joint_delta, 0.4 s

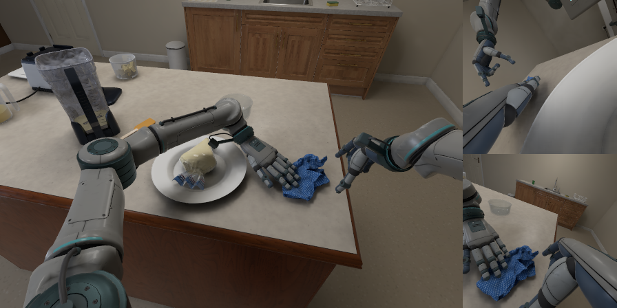R joints 150 -16 14 90 -136 32 140, 590 75 1003, -13 33 -94, 94 34 -1, 65, tips 15 -10 122, 16 104 118, 6 37 89, -9 32 81, -19 33 73. L joints 81 59 92 72 -13 -95 -62, 549 248 883, -1 -24 -97, 8 97 -24, 26, tips 56 -104 74, 27 -141 91, 4 -149 97, -18 -142 92, -39 -121 81. Torso joints 757. Camera 117 49 1419, 59 44 -68, 59 -81 0

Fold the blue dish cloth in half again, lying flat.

R455578540545613385479475t500520500i500485504m500499499r500500497l501500498 L494498498497498506491501t500500500i500500500m500500501r500500500l500500501
